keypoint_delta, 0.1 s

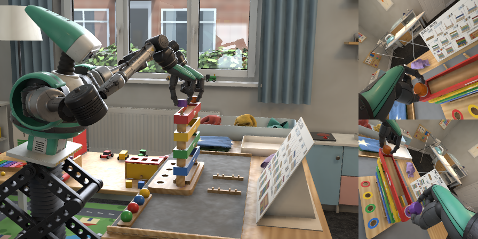R 14 214 1461, 0 100 0, 90 0 44, 18, tips 15 24 124, 15 68 125, 7 45 63, -10 43 56, -22 42 51. L 65 238 1735, 0 100 0, -100 0 6, 8, tips -3 -30 124, 32 -61 125, 7 -45 70, -10 -42 62, -22 -41 56. Base. Camera 549, 0 19 98, 100 -1 0

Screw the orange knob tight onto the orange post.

R500500500514500507487500493t500509498i501491498m500500500r500500500l500500500 L501501500494499501503499500t498502500i503496500m500500500r500500500l500500500 B500500500
